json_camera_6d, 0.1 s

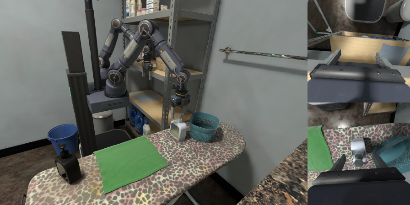R 147 70 855, -5 91 41, 85 -18 50, 81. L -61 -225 1255, -5 91 41, -53 -37 77, 110. Camera 1197, 4 -91 -41
{"right": {"position": [0.147, 0.070, 0.855], "rotation": [-0.528, -0.368, 0.765, 0.848, -0.179, 0.499], "gripper": 0.081}, "left": {"position": [-0.061, -0.225, 1.255], "rotation": [-0.849, 0.177, -0.497, -0.526, -0.368, 0.767], "gripper": 0.110}}

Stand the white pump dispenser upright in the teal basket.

{"right": {"position": [0.147, 0.087, 0.864], "rotation": [-0.528, -0.364, 0.767, 0.848, -0.181, 0.498], "gripper": 0.081}, "left": {"position": [-0.061, -0.225, 1.255], "rotation": [-0.849, 0.178, -0.497, -0.526, -0.367, 0.767], "gripper": 0.110}}
